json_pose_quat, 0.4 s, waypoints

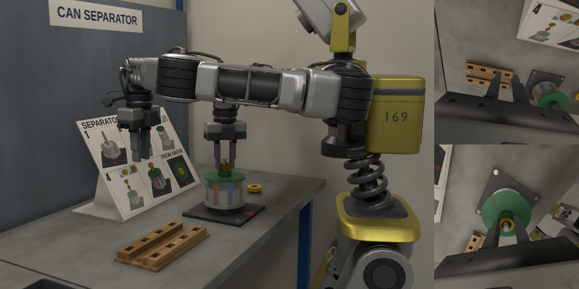R 336 -124 962, 0 0 -100, -90 -44 0, 29. L 514 50 1017, 0 0 -100, -29 -96 0, 24. Base. Camera 114 1056 1248, 20 -96 -19, -98 -20 0
{"right": {"position": [0.336, -0.124, 0.962], "rotation": [0.001, -0.848, 0.530, 0.000], "gripper": 0.029}, "left": {"position": [0.514, 0.050, 1.017], "rotation": [0.000, -0.989, 0.148, 0.000], "gripper": 0.024}, "base": [0.000, 0.000, 0.000]}

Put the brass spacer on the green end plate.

{"right": {"position": [0.336, -0.124, 0.961], "gripper": 0.044}}
